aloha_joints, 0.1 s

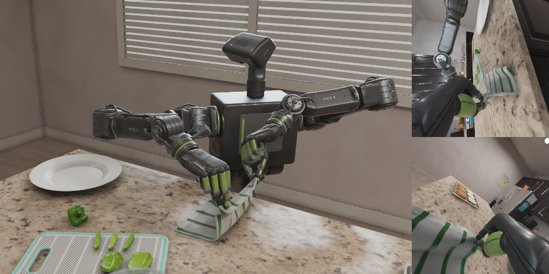R joints 116 71 -102 102 100 -40 1, 554 -285 100, 36 20 -91, 79 46 41, 0, tips 15 39 124, 16 54 126, 6 45 63, -10 43 56, -22 42 51. L joints 118 14 -95 109 71 -40 4, 426 -153 103, 66 -17 -73, 16 98 -8, 0, tips 14 -43 124, 16 -58 126, 6 -45 63, -10 -43 56, -22 -42 51. Torso joints 282. Camera 1371 -562 571, -90 26 -34, 26 96 3
[2.063, 0.244, -1.659, 1.899, 1.239, -0.695, 0.065, 0.00, 0.014, -0.043, 0.124, 0.016, -0.058, 0.126, 0.006, -0.045, 0.063, -0.010, -0.043, 0.056, -0.022, -0.042, 0.051, 2.029, 1.238, -1.777, 1.772, 1.737, -0.695, 0.015, 0.00, 0.015, 0.039, 0.124, 0.016, 0.054, 0.126, 0.006, 0.045, 0.063, -0.010, 0.043, 0.056, -0.022, 0.042, 0.051, 0.282]

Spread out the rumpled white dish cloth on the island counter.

[1.993, 0.308, -1.699, 1.870, 1.330, -0.635, -0.082, 0.00, 0.019, -0.077, 0.106, 0.022, -0.024, 0.107, 0.006, -0.045, 0.063, -0.010, -0.042, 0.056, -0.021, -0.041, 0.052, 1.958, 1.165, -1.805, 1.750, 1.649, -0.593, 0.090, 0.00, 0.020, 0.074, 0.106, 0.024, 0.016, 0.104, 0.006, 0.044, 0.063, -0.010, 0.043, 0.055, -0.021, 0.041, 0.051, 0.282]
